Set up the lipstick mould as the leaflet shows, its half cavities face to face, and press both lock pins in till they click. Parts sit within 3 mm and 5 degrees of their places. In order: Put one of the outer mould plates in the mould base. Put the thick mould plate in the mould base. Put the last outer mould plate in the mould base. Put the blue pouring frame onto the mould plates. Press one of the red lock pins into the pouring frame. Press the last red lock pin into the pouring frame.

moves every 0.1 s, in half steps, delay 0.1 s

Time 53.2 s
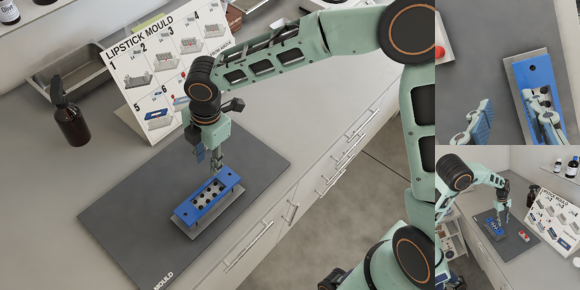C555 R492692379501600504572501431042e563580355

R499502580
R497502577
R497504577
R497508571
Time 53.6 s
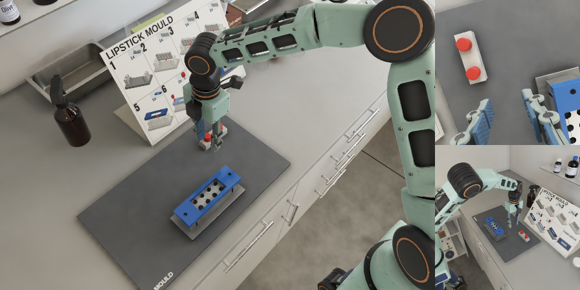C555 R492693395501600504572501431042e562587363

R498522557
R498538538
R498540520e496526520
R499530506
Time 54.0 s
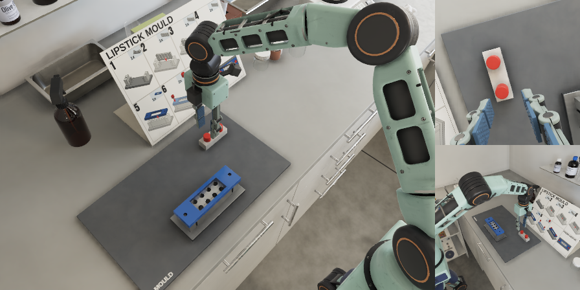C555 R492699406502600503572501431042e560594368

R500516500
R498506498
hold
hold
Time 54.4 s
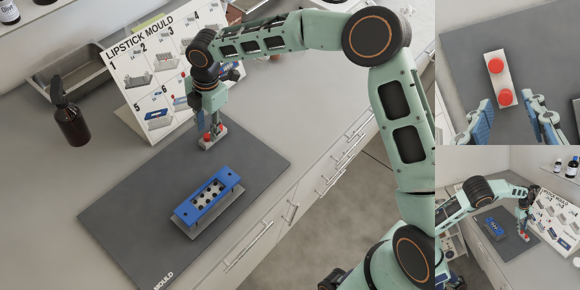C555 R492702406501600504572502431042e560595369

R500502502
R499508504
R499514504
R497518503
R498518502
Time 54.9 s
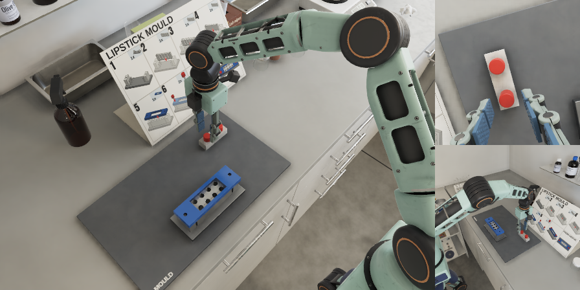C555 R491704407501600504572502431042e559597370

R500518502
R500516502
R500512502
hold
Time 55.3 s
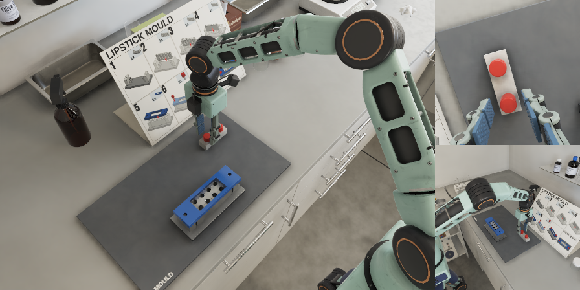C555 R491708407501600504572502431042e558599371

hold
hold
R500500498500500500490
R501500496
hold
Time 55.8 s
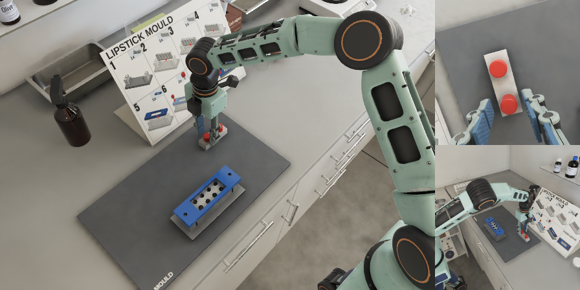C555 R491708407501600504572502431032e558598370

hold
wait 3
R500500500500500500468
hold
hold
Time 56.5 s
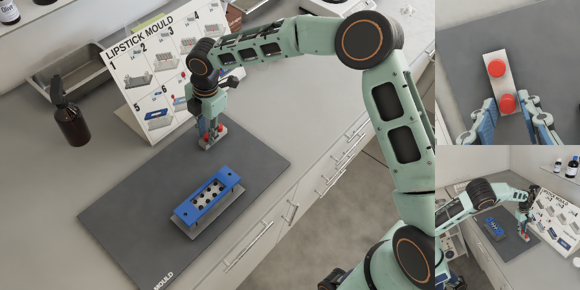C555 R491708407501600504572502431026e558598370

hold
hold
hold
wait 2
R500490500
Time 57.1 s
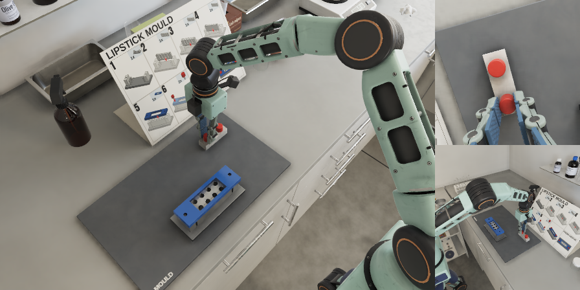C555 R491708407501600504572502431020e558598370

R498478500
R498466502
R500456502
R500446502
